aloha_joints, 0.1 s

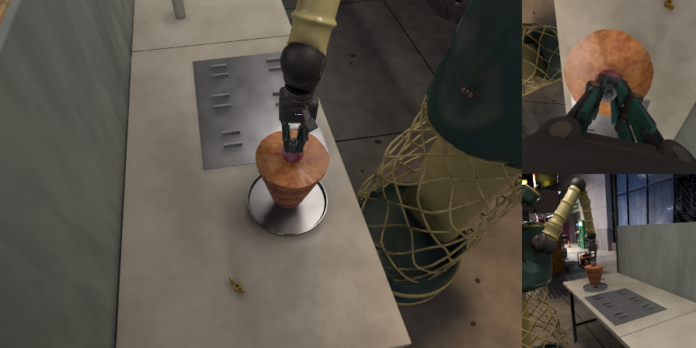R joints 149 7 16 125 -30 -30 -24, 591 -134 295, 0 0 -100, 87 -50 0, 19. Torso joints 713. Base. Camera 939 328 966, -28 -50 -82, -87 49 0
[2.605, 0.124, 0.275, 2.182, -0.516, -0.515, -0.413, 0.17, 0.713, 0.000, 0.000, 0.000]

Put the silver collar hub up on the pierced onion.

[2.606, 0.125, 0.275, 2.181, -0.515, -0.517, -0.414, 0.36, 0.713, 0.000, 0.000, 0.000]
